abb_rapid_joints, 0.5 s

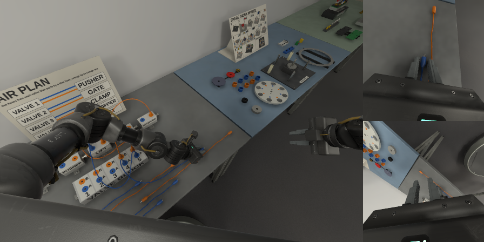R joints 62 71 -67 126 -62 -18 39, 471 -345 248, 41 28 -86, -89 -6 -45, 22. L joints 58 15 -117 88 1 -36 -98, 498 -33 16, 47 -52 -71, -74 -67 0, 22. Torso joints 886. Base. Camera 123 10 752, 59 8 -81, 14 -99 0
T_ROB_R: MoveAbsJ [62.2,71.2,-67.4,126.4,-62.3,-17.7,39.4], vmax, fine, tool0;
T_ROB_R: g_MoveTo 22.3;
T_ROB_L: MoveAbsJ [58.0,14.7,-117.1,87.7,0.6,-35.9,-97.7], vmax, fine, tool0;
T_ROB_L: g_MoveTo 22.5;
Set_torso [885.8];
Set_base [0.0,0.0,0.0];

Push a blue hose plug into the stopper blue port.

T_ROB_R: MoveAbsJ [62.2,71.1,-67.3,126.4,-62.3,-17.6,39.4], vmax, fine, tool0;
T_ROB_L: MoveAbsJ [57.9,14.7,-117.1,87.4,0.6,-35.8,-97.7], vmax, fine, tool0;
T_ROB_L: g_MoveTo 0.5;
